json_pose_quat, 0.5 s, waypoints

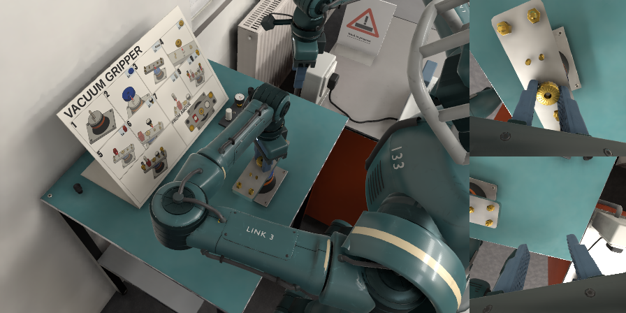R 416 -170 202, 0 0 -100, 57 -82 0, 50. L 377 24 94, 1 0 -100, 88 -47 1, 27. Base. Camera 121 498 892, 33 -46 -82, -81 -59 1
{"right": {"position": [0.416, -0.170, 0.202], "rotation": [0.001, 0.954, 0.300, 0.002], "gripper": 0.050}, "left": {"position": [0.377, 0.024, 0.094], "rotation": [0.002, 0.857, 0.516, 0.003], "gripper": 0.027}, "base": [0.000, 0.000, 0.000]}

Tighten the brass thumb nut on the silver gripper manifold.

{"right": {"position": [0.417, -0.170, 0.203]}, "left": {"position": [0.375, 0.025, 0.094], "rotation": [0.001, 0.951, 0.309, 0.003], "gripper": 0.022}, "base": [-0.001, 0.000, 0.000]}
